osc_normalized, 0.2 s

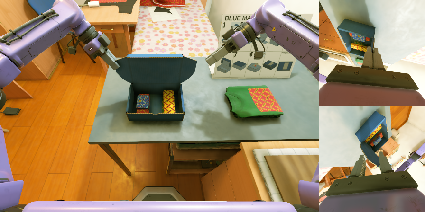R 588 -194 213, -18 73 -66, -84 24 49, 40. L 606 182 176, -11 -50 -86, 99 -1 -12, 6. Base. Head 0 55. Camera 122 0 570, 57 0 -82, 0 -100 0

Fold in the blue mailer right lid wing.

[0.047, 0.060, -0.067, -0.187, -0.328, 0.262, 0.15, 0.000, 0.000, 0.000, 0.000, 0.000, 0.000, 1.00, 0.000, 0.000, 0.000, 0.000, 0.000]
